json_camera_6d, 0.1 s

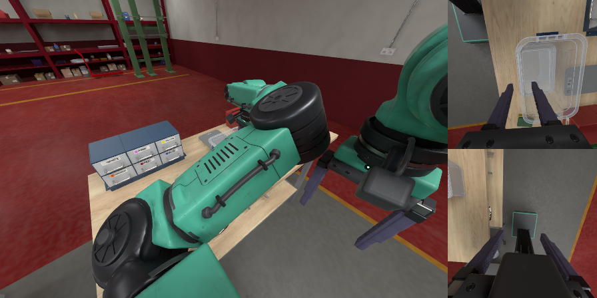R 181 115 254, 0 78 63, 61 50 -62, 80. L 79 -14 629, -6 73 68, -61 -57 55, 40. Camera 621, 0 -78 -63
{"right": {"position": [0.181, 0.115, 0.254], "rotation": [0.796, -0.380, 0.472, 0.606, 0.497, -0.621], "gripper": 0.080}, "left": {"position": [0.079, -0.014, 0.629], "rotation": [-0.789, 0.382, -0.481, -0.611, -0.568, 0.551], "gripper": 0.040}}

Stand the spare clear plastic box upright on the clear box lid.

{"right": {"position": [0.181, 0.115, 0.253], "rotation": [0.796, -0.381, 0.471, 0.606, 0.498, -0.621], "gripper": 0.080}, "left": {"position": [0.080, -0.028, 0.617], "rotation": [-0.789, 0.381, -0.481, -0.610, -0.569, 0.551], "gripper": 0.040}}
